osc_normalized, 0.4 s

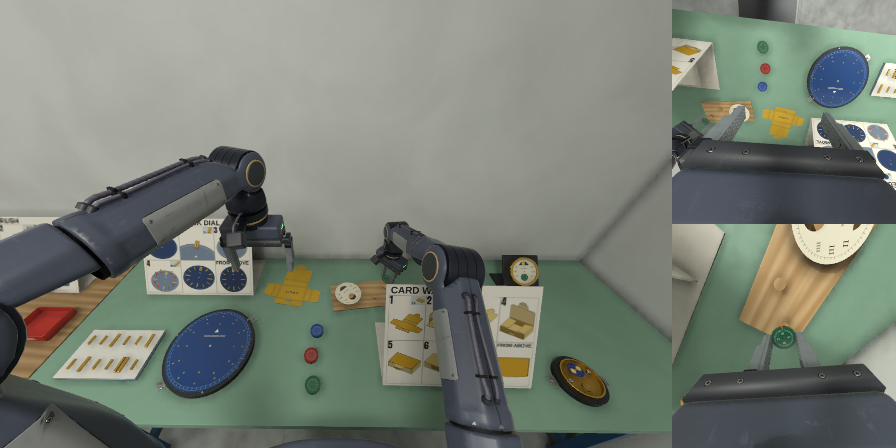R 653 -198 922, 0 0 -100, 75 66 0, 34. L 415 162 1243, 0 0 -100, 0 100 0, 110. Base. Camera 61 0 1621, 80 0 -60, 0 -100 0

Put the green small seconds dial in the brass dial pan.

[-0.026, -0.054, 0.079, 0.000, -0.011, 0.028, 1.00, 0.002, 0.002, -0.001, 0.000, 0.000, 0.000, -1.00, 0.000, 0.000, 0.000]
